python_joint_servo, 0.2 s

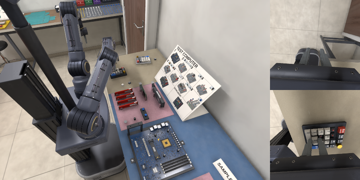R joints -57 83 27 46 -38 87 -8, 286 307 51, 0 -19 -98, 100 1 0, 18. L joints 68 16 -22 79 6 66 0, 101 680 133, 0 0 -100, 100 -1 0, 29. Torso joints 505. Base. Camera 206 -588 770, 18 64 -74, 95 -30 -2
right.servo_j([-0.995, 1.441, 0.477, 0.811, -0.662, 1.526, -0.146])
right.gripper.move(0.018)
left.servo_j([1.180, 0.271, -0.383, 1.384, 0.100, 1.154, 0.003])
left.gripper.move(0.029)
torso.move(0.505)
base.move(0.000, 0.000, 0.000)

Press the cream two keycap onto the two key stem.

right.servo_j([-0.992, 1.441, 0.476, 0.818, -0.663, 1.519, -0.145])
right.gripper.move(0.016)
